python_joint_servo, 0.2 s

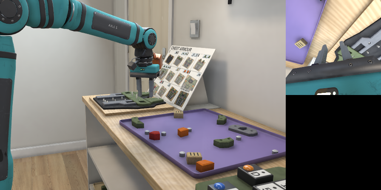R joints -41 3 99 2 72 -21, 549 426 89, 5 8 -100, -88 48 -1, 38. Base. Camera 372 -739 333, 14 97 -21, 99 -14 0
arm.servo_j([-0.709, 0.059, 1.734, 0.029, 1.256, -0.365])
arm.gripper.move(0.038)
base.move(0.000, 0.000, 0.000)

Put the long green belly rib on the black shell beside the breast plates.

arm.servo_j([-0.645, -0.032, 1.835, 0.023, 1.314, -0.833])
